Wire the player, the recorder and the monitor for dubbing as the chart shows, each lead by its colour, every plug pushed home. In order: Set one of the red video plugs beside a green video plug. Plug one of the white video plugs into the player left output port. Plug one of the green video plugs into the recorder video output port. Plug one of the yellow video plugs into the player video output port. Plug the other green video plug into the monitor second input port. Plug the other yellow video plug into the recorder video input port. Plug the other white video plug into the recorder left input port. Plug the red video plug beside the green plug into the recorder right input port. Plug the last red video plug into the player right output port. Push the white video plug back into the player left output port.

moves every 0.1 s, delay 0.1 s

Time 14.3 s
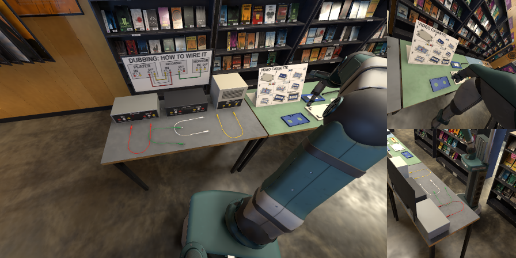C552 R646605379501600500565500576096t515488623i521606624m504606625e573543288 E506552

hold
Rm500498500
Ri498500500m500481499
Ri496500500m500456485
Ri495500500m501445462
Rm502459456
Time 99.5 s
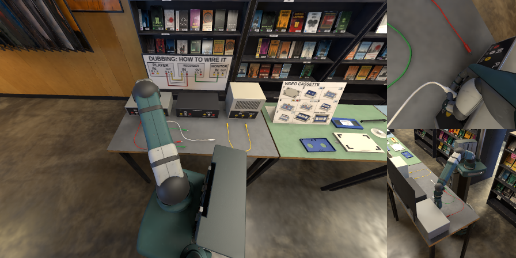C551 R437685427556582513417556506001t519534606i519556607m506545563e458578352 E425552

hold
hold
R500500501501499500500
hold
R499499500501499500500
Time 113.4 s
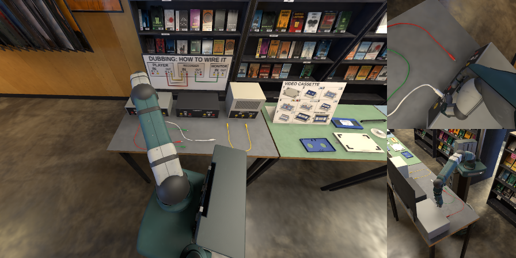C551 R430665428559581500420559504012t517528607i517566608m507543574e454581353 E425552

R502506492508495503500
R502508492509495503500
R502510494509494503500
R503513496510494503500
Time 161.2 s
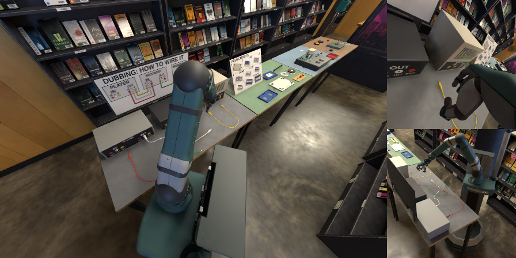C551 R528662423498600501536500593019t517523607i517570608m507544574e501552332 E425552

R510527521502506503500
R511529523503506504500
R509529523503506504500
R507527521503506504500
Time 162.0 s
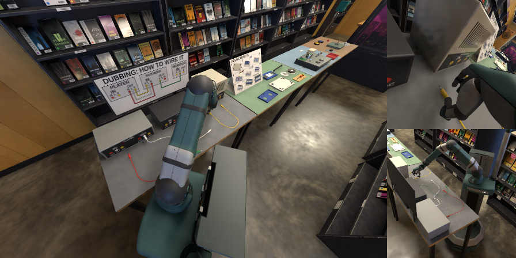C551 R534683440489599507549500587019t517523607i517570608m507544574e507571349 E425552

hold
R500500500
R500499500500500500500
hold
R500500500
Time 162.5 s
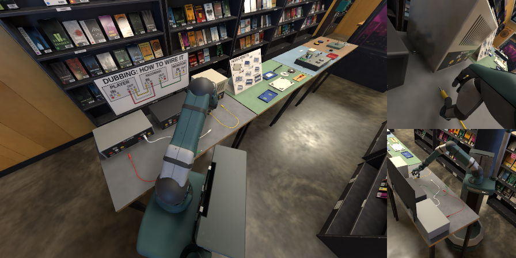C551 R535685441488599508551499586019t517523607i517570608m507544574e508573350 E425552

R500504499
R500507500
R500511500
R500513500
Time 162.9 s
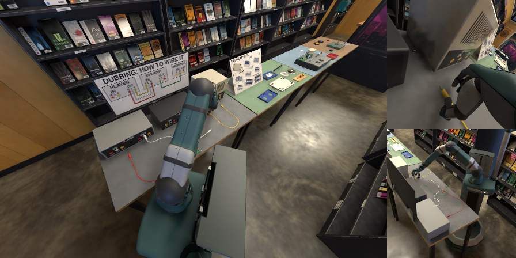C551 R535687441488599508551499586019t517523607i517570608m507544574e508574351 E425552

R500513499
R500510500
hold
R500501500
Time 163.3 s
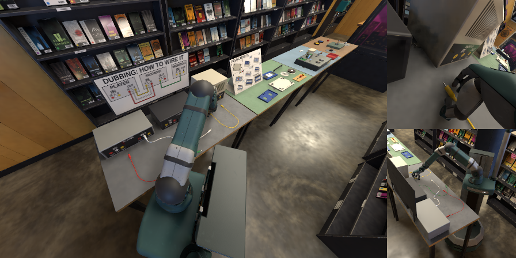C551 R535692441488599508551499586019t517523607i517570608m507544574e509577352 E425552

R500500500
hold
Rt501505499i501495500
hold
R500501500i501495500
Rt500502500i500495500
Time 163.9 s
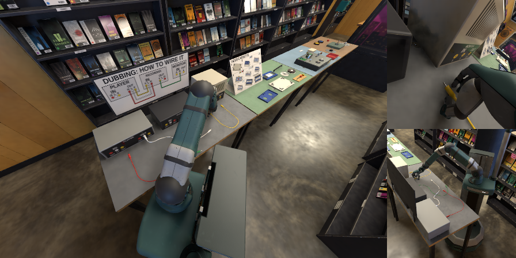C551 R535692441488599508551499586013t517527606i517567608m507544574e509578352 E425552

Ri500495500
Rt500502500i500495500
Rt500503500i501495500
Rt500504500i500495500
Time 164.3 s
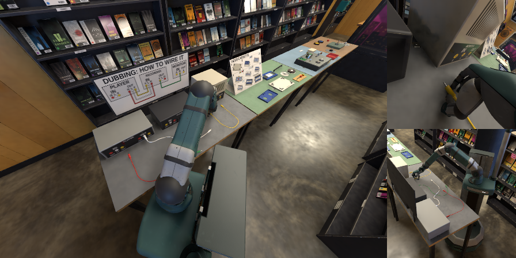C551 R535692441488599508551499586008t517529606i518561608m507544574e509578353 E425552

Rt500504500i501495500
Rt500499500i500499500
Rt500501499i500498498m500500499
Rt501502498m500500497
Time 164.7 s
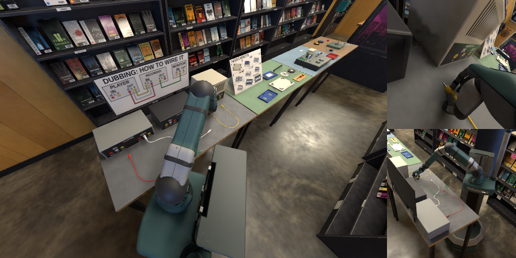C551 R535692441488599508551499586003t517532607i518557608m507544574e509578353 E425552

Rt501504498i501497498
Rm500500497
Rm500500497
Rt500502500i500497500m500500497
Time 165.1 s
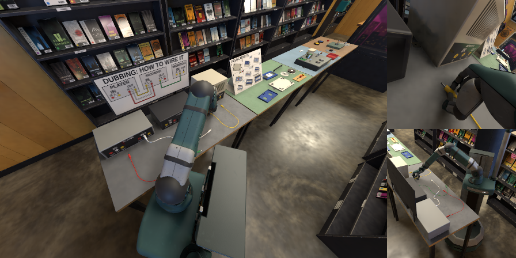C551 R535692441488599508551499586002t518533605i519557607m507544571e509578353 E425552

Ri500496499m500500497
Rm500500497
hold
R501499500t500503498m500501497
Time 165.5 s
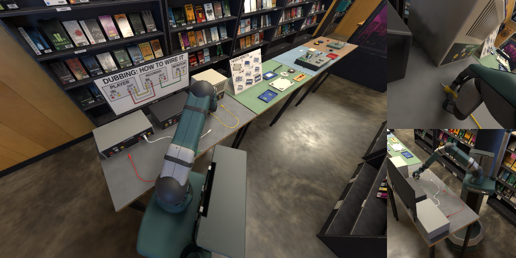C551 R535692441488599508551499586001t518534606i519556608m507544567e509578353 E425552

R501495499i501496498
R501491499t500505498i501494498m500501498
R500488499
R499487499499499499500m500500499
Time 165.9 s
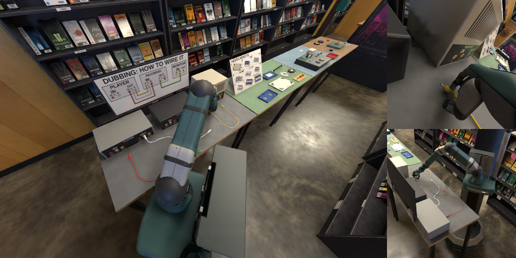C551 R535690441488599508551499586001t518534606i519556608m507545564e509577352 E425552

R497490496499496498500
R494493492498494497500
R492495490498493496500
R491495489498493496500
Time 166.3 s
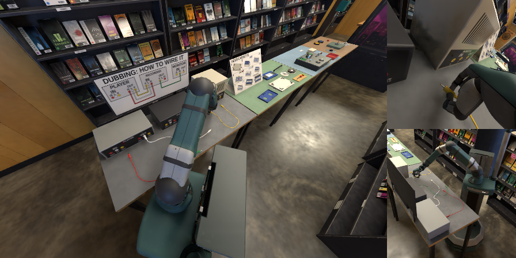C551 R534686439491599506547499588001t518534606i519555608m507545563e508573350 E425552

R490496488498493496500
R489498487497493497500
R489498487497493497500
R489498487498494497500
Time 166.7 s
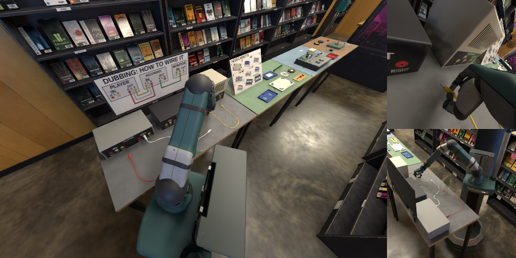C551 R531685434496600502538499593001t518534606i519555608m507545563e506569347 E425552

R488498486499495498500
R487498484498496498500
R487498484498496499500
R486499483
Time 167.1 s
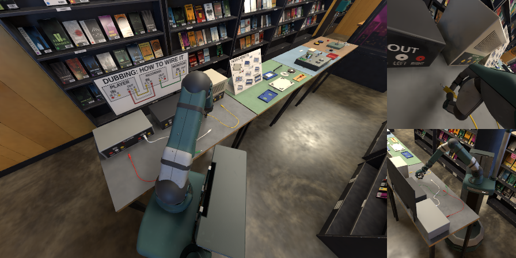C551 R526684428500600500531500595001t518534606i519555608m507545563e504565345 E425552

R485499483499498500500
R484499483499497500500
R484499483499497500500
R483500483499497500500
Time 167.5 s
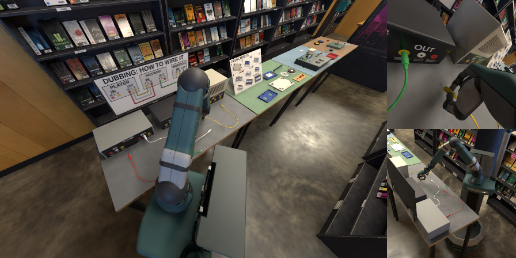C551 R520684421500600498527501596001t518534606i519555608m507545563e501561342 E425552

R482499482499497500500
R481499481498497500500
R481499480498497500500
R480499480498496500500
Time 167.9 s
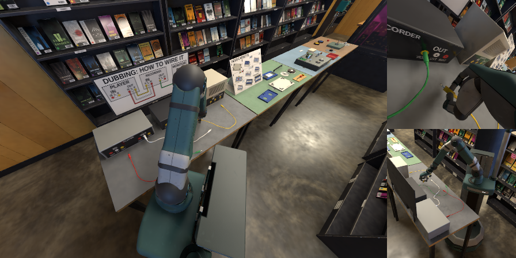C551 R514683415501600498523502597001t518534606i519555608m507545563e498557339 E425552

R479498480499496500500
R478498479499496500500
R477499478498496501500
R477500478498496501500
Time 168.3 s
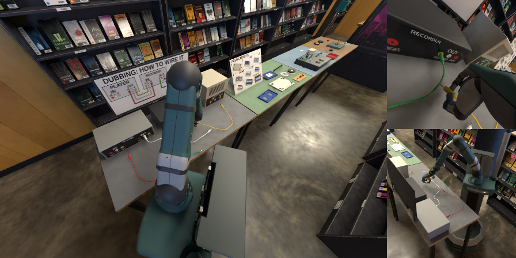C551 R505683405501600496518504598001t518534606i519555608m507545563e494553335 E425552

R477500478497496501500
R476499478497496501500
R475498478497497502500
R474499479497498503500
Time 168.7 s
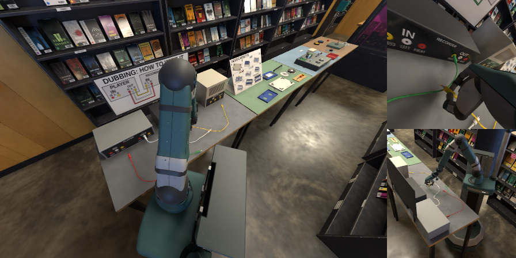C551 R497683397501600493513507599001t518534606i519555608m507545563e491550331 E425552

R474499479497498503500
R474499478497498503500
R474500478497499503500
R474500478496499504500
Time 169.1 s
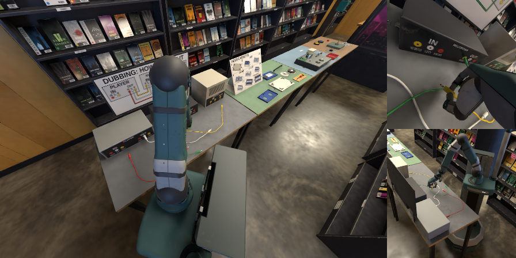C551 R486682387497599489509511599001t517534606i519555608m507545563e486547327 E425552

R474499479496500504500
R474498480496500504500
R474498481495500504500
R474499481494501504500
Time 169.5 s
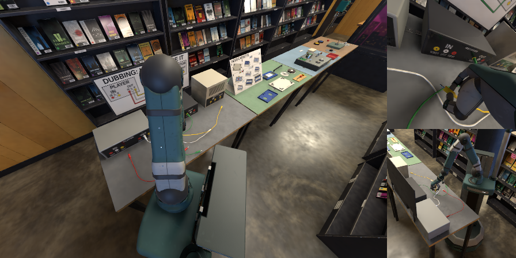C551 R476682378492598484508517598001t517534606i519555608m507545563e482544323 E425552

R474499482494502504500
R474499484494503505500
R474499485493506505500
R475498486493509506500
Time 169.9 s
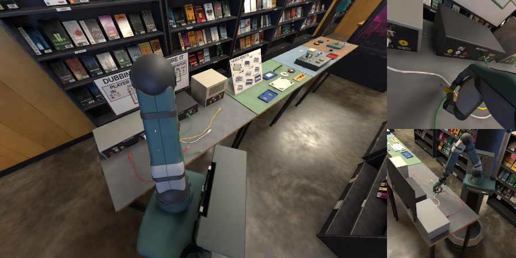C551 R466681371487596476509525596001t517534606i519555608m507545563e479543320 E425552

R475498488492511506500
R476498490492512505500
R478498492492512505500
R480498493493512504500
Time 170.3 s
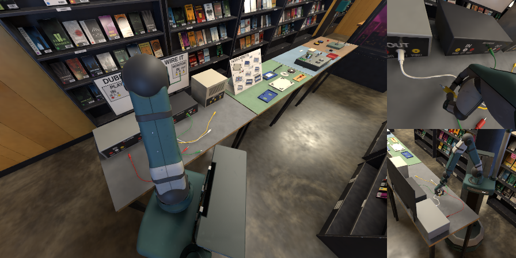C551 R456680366476592469520536591001t517534606i519555608m507545563e475542318 E425552

R482498494494512504500
R483498496494512503500
R485498498494511502500
R487499499495511502500
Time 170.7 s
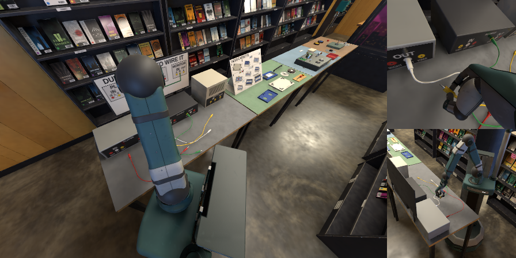C551 R448679363465588466534545583001t517534606i519555608m507545563e472542317 E425552

R489499500495511502500
R491500501496510501500
R490501503496509501500
R489501505496509501500
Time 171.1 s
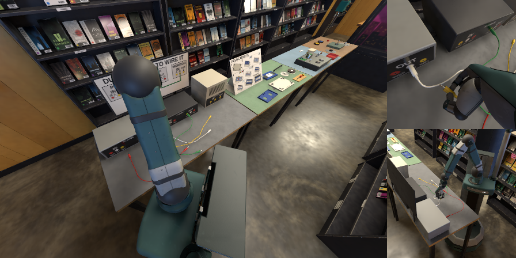C551 R443679363458584466545551573001t517534606i519555608m507545563e470543318 E425552

R489502507496509501500
R489503508497509501500
R489504508497508501500
R490504508497508500500
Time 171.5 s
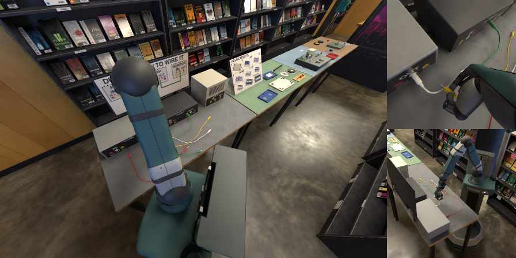C551 R439680366453582468553555564001t517534606i519555608m507545563e468545321 E425552

R490504509498507500500
R491504509498506500500
R492504509498506500500
R493504510498506500500
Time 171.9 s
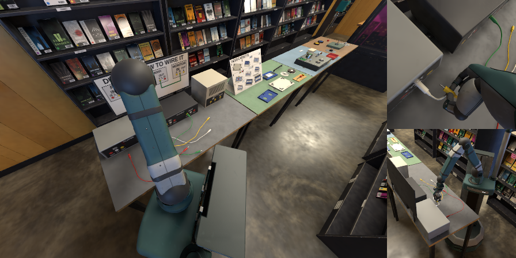C551 R435682369450581469559558557001t517534606i519555608m507545563e465547324 E425552

R493504509499506500500
R493503509499505500500
R496502505
hold
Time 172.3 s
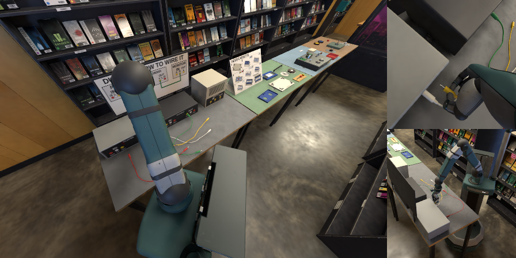C551 R432683373448580472563559550001t517534606i519555608m507545563e463550327 E425552

hold
R500500500
R500500501500501500500
R499500501500502500500
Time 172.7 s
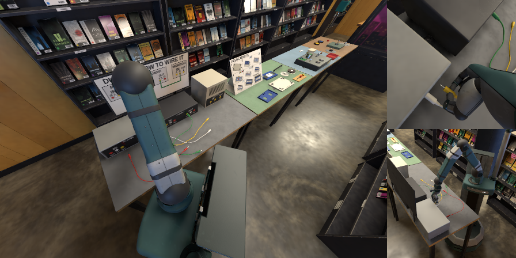C551 R431683374448580472564559550001t517534606i519555608m507545563e463550328 E425552

R499501501500503500500
R497501501500503500500
R497501502501504501500
R497501503
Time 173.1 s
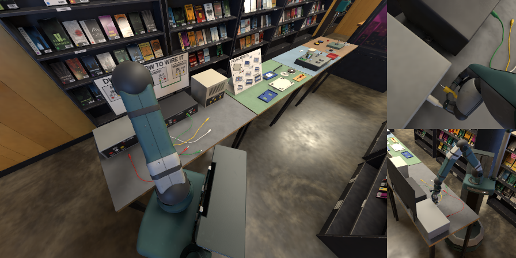C551 R430684374446580474566559547001t517534606i519555608m507545563e462551328 E425552

R497501502500502500500
R497500502500501500500
R498500502
hold
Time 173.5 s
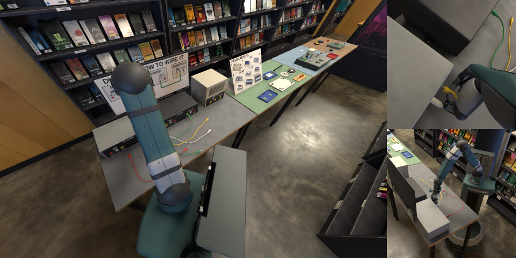C551 R429684375445580476566559545001t517534606i519555608m507545563e462551328 E425552

hold
hold
Rt501507497i501493496
R500499501
hold
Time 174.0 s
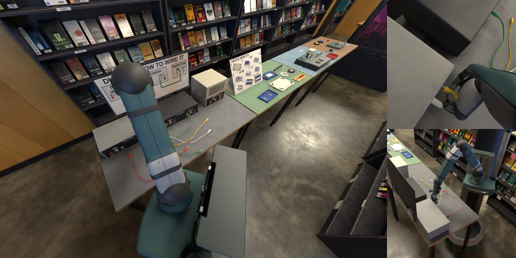C551 R429684376445580476566559546001t517534606i519555608m507545563e462551328 E425552

R499500502
hold
R498500502
hold
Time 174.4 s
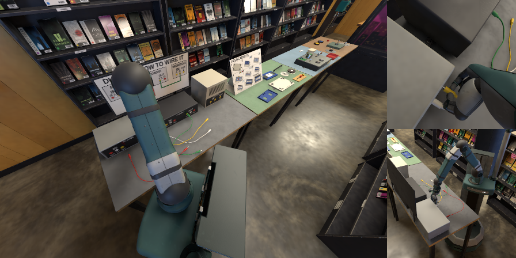C551 R429684376445580476566559545001t517535606i519555608m507545563e461551329 E425552

R498500502
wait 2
R499500501
R500500501
R500499500
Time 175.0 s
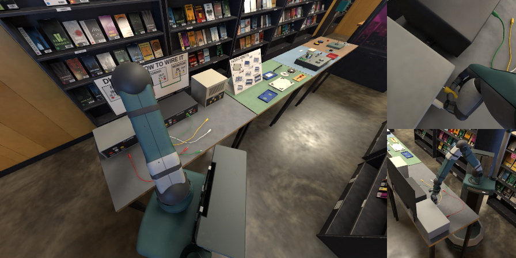C551 R429684376445580476566559546001t516535606i519555608m507545563e461551329 E425552

R500498499
R500498499
R500498500
hold
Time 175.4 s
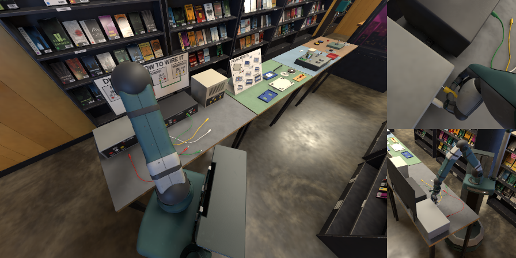C551 R429683376445580476566559546001t517535606i519555608m507545563e462551328 E425552

R499499501
R499500501
R499500502
R499500502
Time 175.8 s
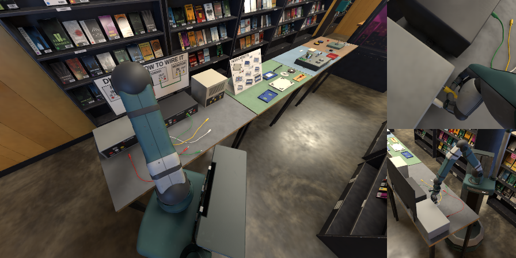C551 R429683376445580476566559546001t517535606i519555608m507545563e462551328 E425552

R499500502
hold
R499500502
hold
hold
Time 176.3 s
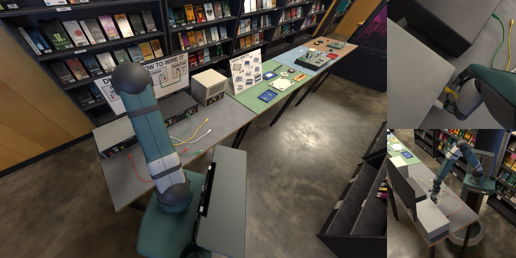C551 R429683377445580476566559546001t517535606i519555608m507545563e462551329 E425552

hold
R499500500501501501500
R499500501503501501500t502507497i502492496
R499501501503501502500
R499501501504501502500
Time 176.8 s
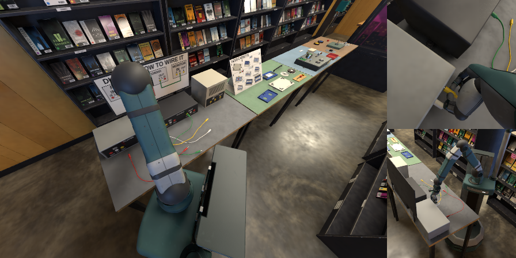C551 R428683377444580478566559546001t517535606i519555608m507545563e462551328 E425552

R499501501504502502500
R499501501505503503500
R499501501505503503500
R498500501505504504500
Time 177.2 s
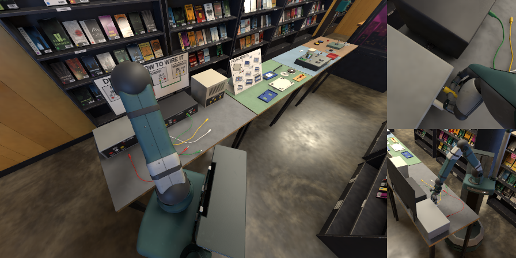C551 R428684377440579485566559548001t517535606i520555609m507545563e462550328 E425552

R498500501505504504500
R498500502505504504500
R499500502505504504500
R498500503504504503500
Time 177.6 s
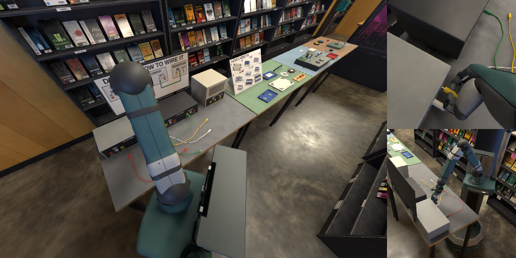C551 R428684378436577494565558548001t517535606i520555609m507545563e462550327 E425552

R498500503503503503500
R498500503502502502500
R498500503502501502500
R498500503502501501500
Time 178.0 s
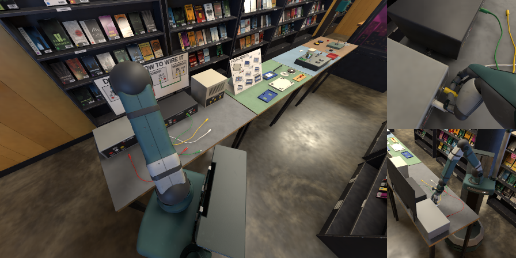C551 R427684378433575499565559548000t517535606i520555609m507545563e462550327 E425552

hold
hold
R498499503
R497499504
hold
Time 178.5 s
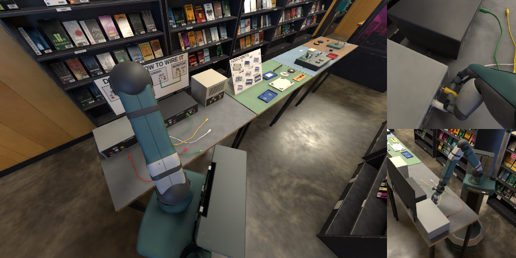C551 R427684379433574501565559548001t517535606i520555609m507545563e462550327 E425552

R497499504t503507497i500492495
hold
hold
hold
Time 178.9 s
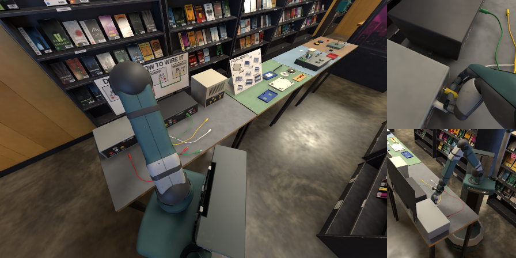C551 R427683379433574501565559548001t517535606i519555609m507545563e462550327 E425552

R499500501t502504499i501496498
R500500500t499500500i500499500
Rt500498500i500502500
R501501499500500500500t500495500i500504500
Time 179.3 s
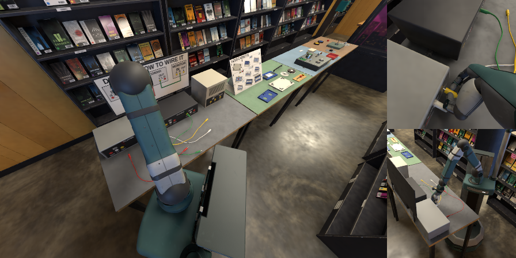C551 R427683379433574501565559548001t517534606i519556609m507545563e462550326 E425552

Rt500495501
Rt500497500i500503500
R501500498501501501500t500502500i499504500m500499504
R502500496502502502500i499503499m500499506
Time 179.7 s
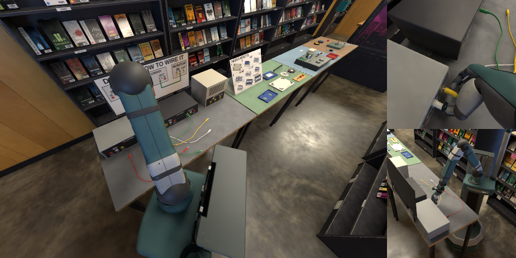C551 R427684379433574501565559548007t517530607i518559609m507545563e462550326 E425552

R503501494502502502500m499500506
R504501494503503502500m499500506
R504501493503503503500m500500505
R504500494503503503500i500499500m500499504
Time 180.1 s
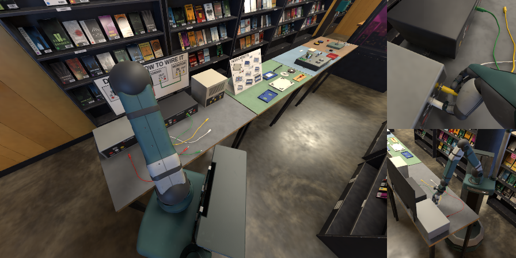C551 R428684377431572505565559548006t517532606i518563608m506544569e462549326 E425552

R504500495502503502500m500500502
R503501496502502502500m500500501
hold
hold
